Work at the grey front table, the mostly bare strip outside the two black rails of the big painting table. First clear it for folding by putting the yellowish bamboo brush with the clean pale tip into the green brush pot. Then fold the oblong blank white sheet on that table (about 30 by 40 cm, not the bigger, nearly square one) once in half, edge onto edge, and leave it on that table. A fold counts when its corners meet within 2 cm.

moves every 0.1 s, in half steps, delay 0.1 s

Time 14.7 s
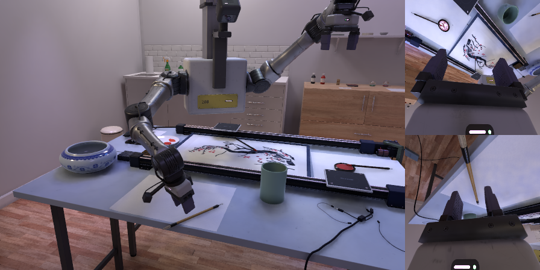C518 R487631457525595519440500580046e439571521 L622506516500600500402500480094e633485593

R498520499
hold
hold
R500500500
hold
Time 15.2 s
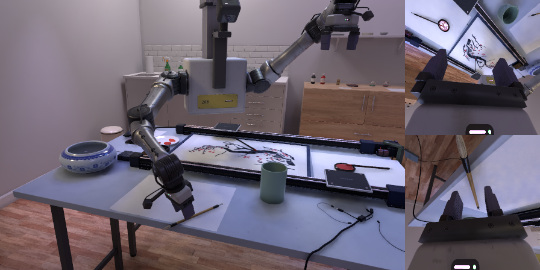C518 R487635457525595519440500580046e441574521 L622506516500600500402500480094e633485593

R500504500
R498508499
R498510499
R498510499
R496508498
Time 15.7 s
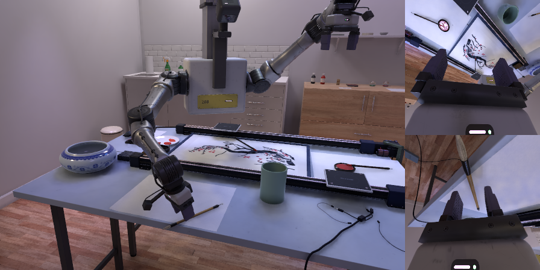C518 R486636457525595519440500580046e441574521 L622506516500600500402500480094e633485593

R496508498
R498510499
R498510499
R498510499
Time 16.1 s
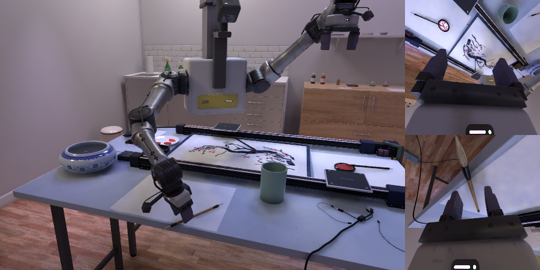C518 R486638457525595519440500580046e442575521 L622506516500600500402500480094e633485593

R501508498
R500508500
R500510500
R498510499
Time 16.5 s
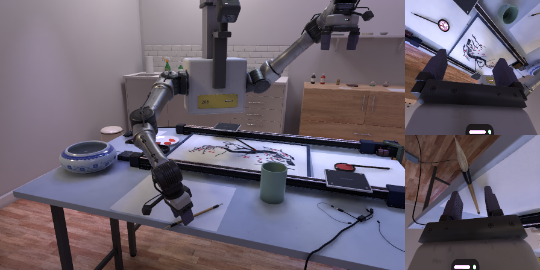C518 R486640457525595519440500580046e443576521 L622506516500600500402500480094e633485593

R500510500
R500510500
R500500500
hold
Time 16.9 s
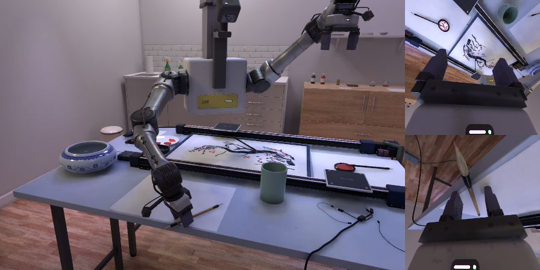C518 R485641456525595519440500580046e444577521 L622506516500600500402500480094e633485593

hold
hold
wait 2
R502498501
R502498501500500500460
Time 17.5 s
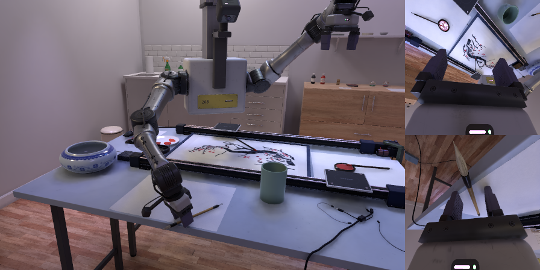C518 R485641457525595519440500580046e444577521 L622506516500600500402500480094e633485593

R500498500500500500460
R498498499500500500460
hold
R500500500500500500463
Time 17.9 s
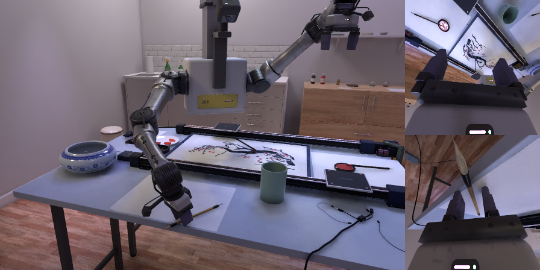C518 R486641457525595519440500580033e444577521 L622506516500600500402500480094e633485593

hold
hold
hold
hold
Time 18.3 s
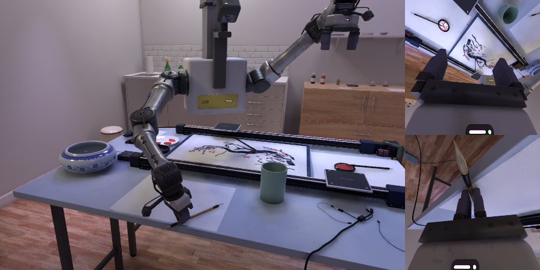C518 R486641457525595519440500580009e444577521 L622506516500600500402500480094e633485593

hold
R504482497497498501500
R507460495495494502500
R514436491490490502500
R523422490486486504500
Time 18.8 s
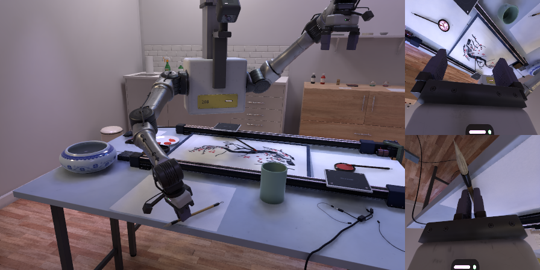C518 R486637456524596517438501578009e443575521 L622506516500600500402500480094e633485593

R536426487482480504500
R543440487479476505500
R549446489477474506500
R551446493474476507500e506464492
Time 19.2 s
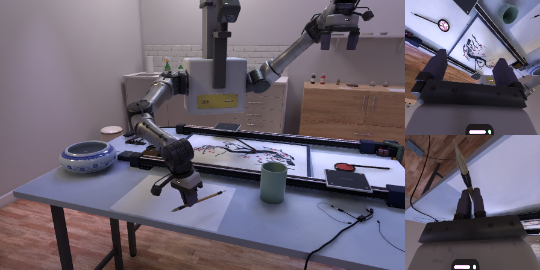C518 R493622454519598508428509569009e442567519 L622506516500600500402500480094e633485593

R555444495475476505500e508460493
R556444498475474505500e514468491
R560444502475474505500e515470492
R561444505475474505500
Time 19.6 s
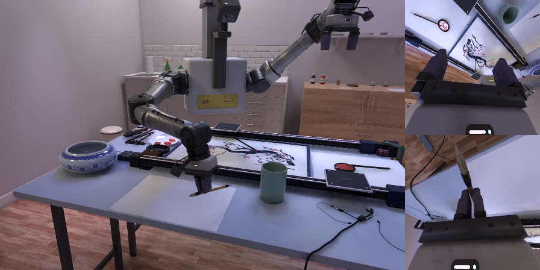C518 R504610453515599492416517551009e444560518 L622506516500600500402500480094e633485593

R560442507477474506500
R559444508477476506500
R559446513474476507500
R560446516474474507500
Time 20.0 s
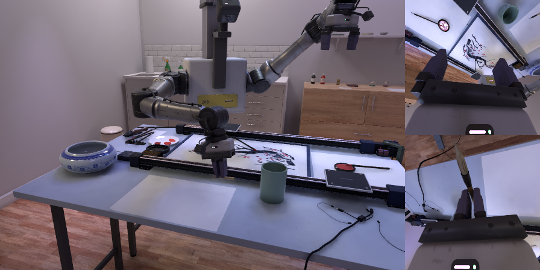C518 R517598454514596477407521531009e448554516 L622506516500600500402500480094e633485593

R560446518475474505500
R562448519475474505500
R560452523477474506500e521466500
R558454526477474506500
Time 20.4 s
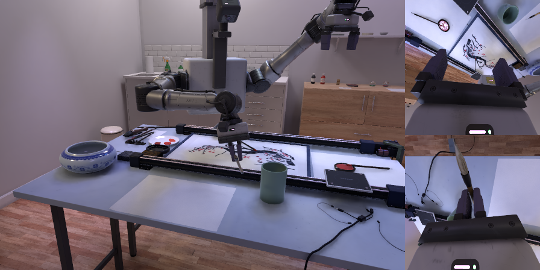C518 R530587458515591461402520509009e452548516 L622506516500600500402500480094e633485593

R558456528475476505500
R559460529475476505500
R565464535477476506500
R571466537477476506500
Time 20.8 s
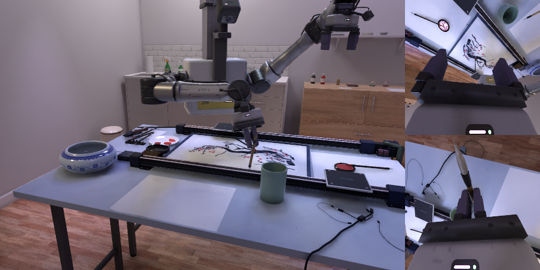C518 R543578464520583449402516487009e457542516 L622506516500600500402500480094e633486593

R581470543477476506500e551474502
R588478544477476506500
R590484548478478504500
R582492546479480505500
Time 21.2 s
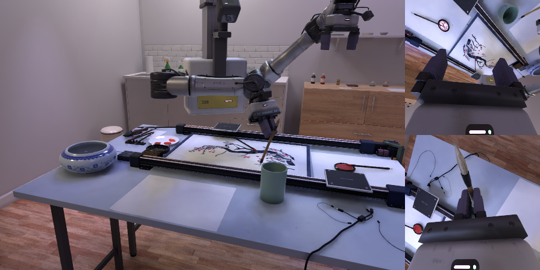C518 R560571473527575439406508468009e467537516 L622506516500600500402500480094e633485593

R564494536485484503500
R545496526489488503500
R522500514495494502500
hold
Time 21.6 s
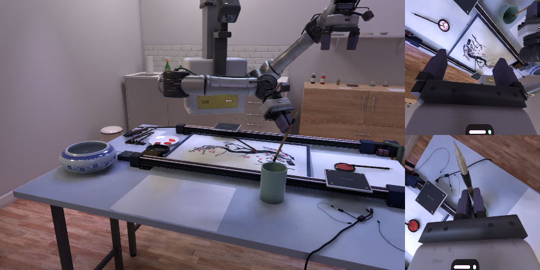C518 R574570481532568434410500456009e477537518 L622506516500600500402500480094e633485593

R500500500
hold
R500502500
R498520504e498504499
R495542509e495516497
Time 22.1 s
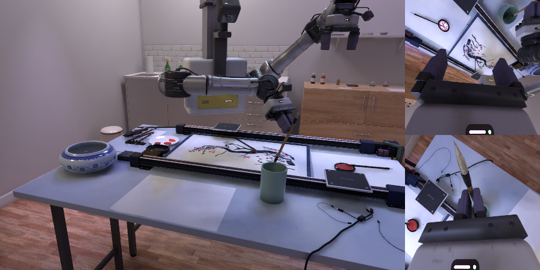C518 R575570481533567434410500456009e478537518 L622506516500600500402500480094e633485593

R493566514e491534495
R492582519e496546495
R491590520e493550496
R491588520e496544498
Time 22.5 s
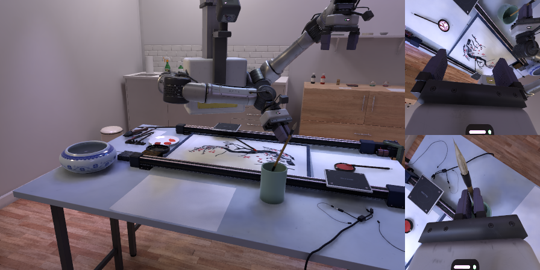C518 R573583484533567434410500456009e477543517 L622506516500600500402500480094e633485593

R493578517
R494564515
R497544510
R498532504
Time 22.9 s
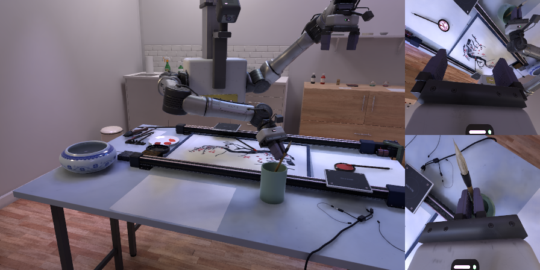C518 R572599488533567434410500456009e477553517 L622506516500600500402500480094e633485593

R500524500
R500522500500500500521
R500514500
hold
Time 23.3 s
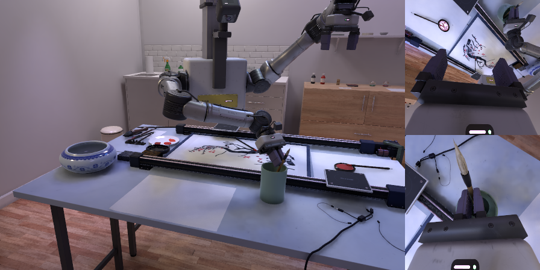C518 R572605488533567434410500456009e477557517 L622506516500600500402500480094e633485593

hold
hold
hold
hold
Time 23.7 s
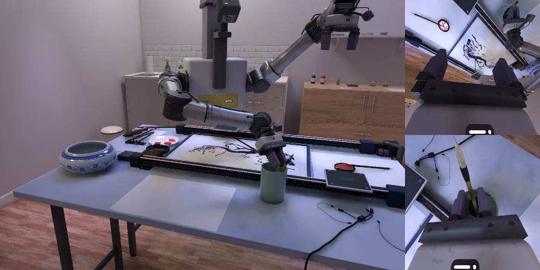C518 R572606488533567434410500456027e477557517 L622506516500600500402500480094e633485593

hold
R499496502
R494488511
R488476523
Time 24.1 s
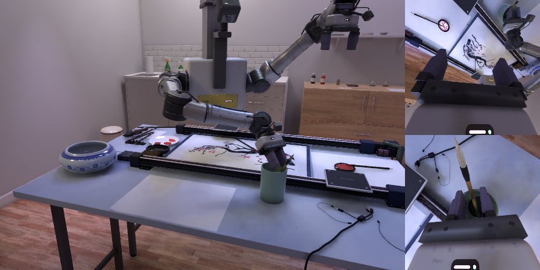C518 R572605489533567434410500456030e477557517 L622506516500600500402500480094e633485593

R479460539e478470495
R477452549e478464495
R480458542e486470497
R487472529
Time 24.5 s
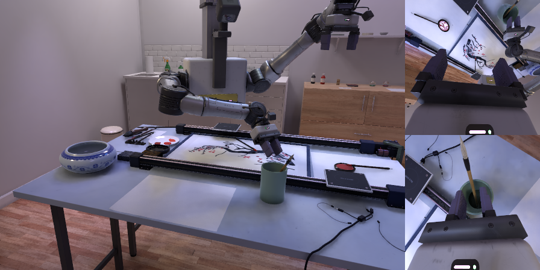C518 R567597497533567434410500456030e473552516 L622507516500600500402500480094e633485593

R494484515
R497496505
hold
R500500500
R497500501500500500516 L498502499500500500460
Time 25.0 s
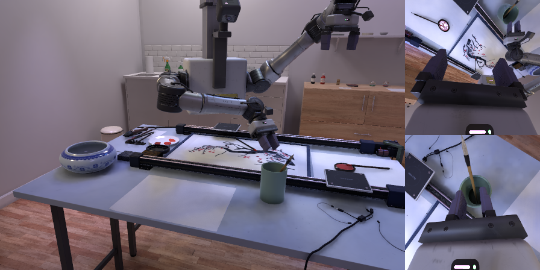C518 R566594500533567434410500456030e471549516 L622506516500600500402500480094e633485593

R480504499501500498500 L488512498500502500460
R456508493505502496500 L475526496500504500460
R427514489510504494500e427506497 L457546491501506503500
R407516487514506491500e404508501 L443558488500508504460
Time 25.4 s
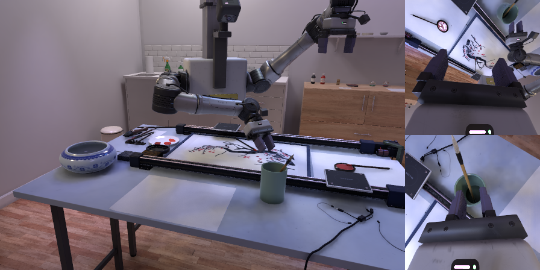C518 R560595499534568435410503457033e467550516 L618510516500600500402500482087e634485593

R397518486514508491500e390512507 L435566486501510503460e512526477
R394520487515508490500e386514514 L432570487501510503460e510526472
R393522484515508490500e386512523 L435572486500510504460e501520473
R392522486516508491500 L432572487500510504460
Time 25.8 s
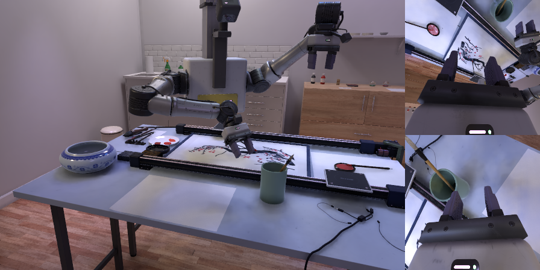C518 R538599496535572440408514463046e444552517 L605525513498600501401498489051e635490588

R392520486515508492500 L431570486501510503460
R393518484514508491500 L431570486501512503462
R393520484515506490500e396500551 L432572487498512504500e481514463
R392520486515506490500e402494557 L432572487498510504500e478514464
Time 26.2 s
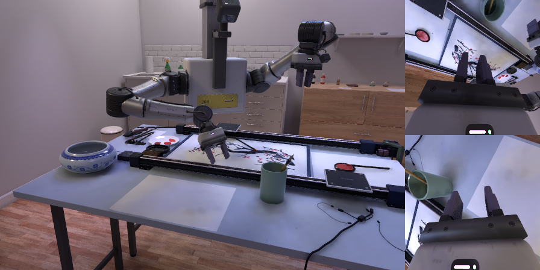C518 R515603493537576446408524470046e420555525 L590540510496600501400496497015e633493581

R392518486515508490500 L432570487500510504500e474516459
R392520486515508490500 L433572485501510503500
R393518484514508491500 L433572485501510503500
R393520484515508492500 L432570487500510504500
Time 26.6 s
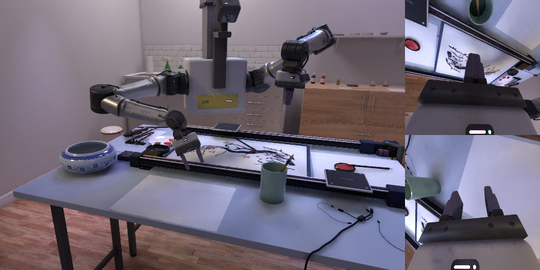C518 R492608490540578453408534478046e400554538 L575556507494600502400494505000e627497573

R393520484516508491500 L432570487500510504500
R392520486515508490500 L432570487501510503500e459526453
R392518486515508490500 L433572485499510502500e454526455
R392518486515508490500 L433572485498510504500e454532455
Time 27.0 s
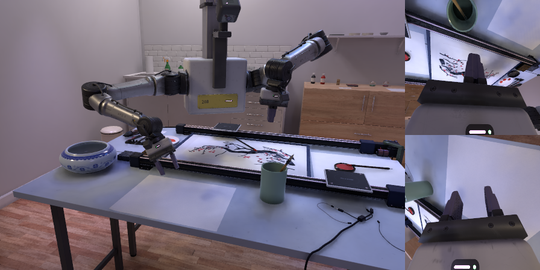C518 R469612486543580459410542487046e387554551 L561571504492600503401492512000e620503562

R392518486514506491500 L432572487500510504500e454538455
R394518487514506491500 L432570487501512503500
R395518485515508490500 L433570485499512502500
R393518484515508490500 L432572487498510504500
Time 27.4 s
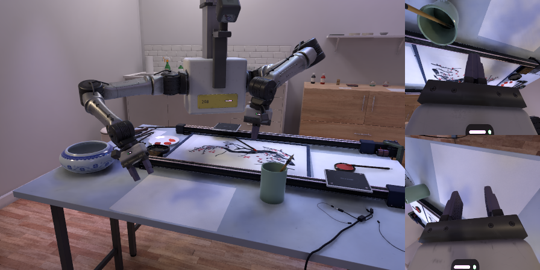C518 R446615483547581465413549497046e380553562 L547586501490599503403490520000e609511552

R392520486515508492500 L434572488500510504500e446548465
R394520487515508492500 L437576487500510504500e444550468
R395518485515508490500 L441578487498510504500
R393518484515508490500 L447582490499510502500
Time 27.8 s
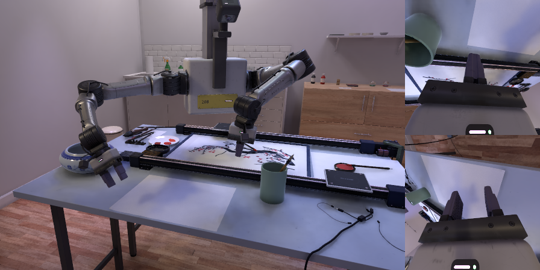C518 R423620480551581472417555508046e377555567 L533602498488599504405487527000e598522545

R395518485514506491500e508506484 L457586491499508502500
R395518485514506491500e514508473 L468592492
R399516485514508491500 L484590496
R407516487513508493500 L496584500e481554492
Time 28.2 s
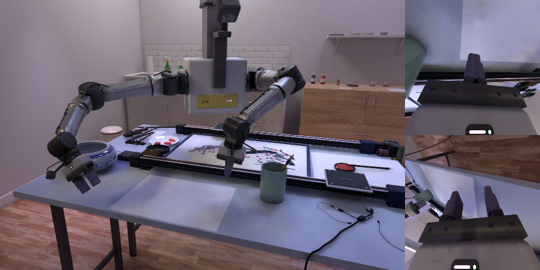C518 R400623477556580478422560518046e379556564 L524621496487599505406486532000e588536540

R426514490510506494500 L502566501e488540496
R448510491507504495500 L503546499e492528498
R473508495 L501522498
hold
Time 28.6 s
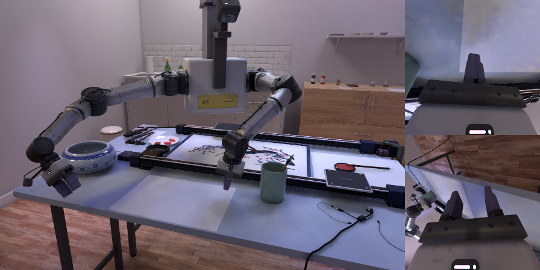C518 R386625475559578481426562525046e384561557 L524634496487599504406486532000e585545538

hold
hold
R500502500 L500514500
R500506500 L500528500
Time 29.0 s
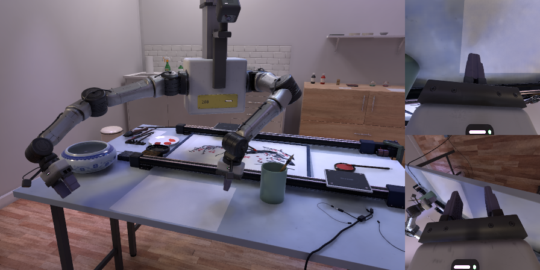C518 R386626475559579481425562525046e385562556 L524634496487599504406486532000e585546538

R500510500 L499534502
R500512500 L499530502
R500512500 L500524500
R500514500 L500518500
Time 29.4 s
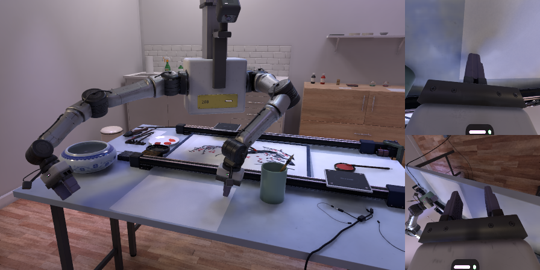C518 R386628475559579481425562525046e385563555 L524641496487599504406486532000e584551538

R500518500 L500514500e504524500
R501520498 L500514500
R501520498 L503510499
R500518500 L500508500502500501500
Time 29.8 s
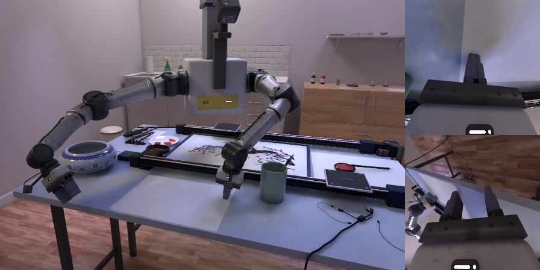C518 R386632475559579481425562525046e386565555 L524643496487599504406486532000e584555538

R499520502 L488506498503498506500
R499520502 L472506497504500514500
R500518500 L452506497507500522500
R499518502 L439506495509500530500
